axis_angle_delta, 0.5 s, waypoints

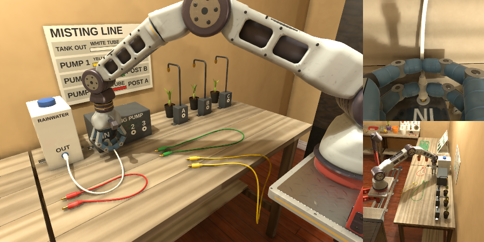R 886 419 37, 3 0 -100, 0 100 0, 0, tips 18 -8 133, 18 5 132, -18 11 130, -18 -13 132. Base. Camera 205 621 443, 72 -56 -42, -62 -78 -2

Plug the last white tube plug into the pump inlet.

position: 1.7 0.0 0.0; rotation: 0.33 -0.92 -0.22 0.1; thumb: 0.0 2.3 -2.0; index: 0.0 -3.2 -2.9; middle: 0.0 -3.0 -2.4; ring: 0.0 3.2 -2.7
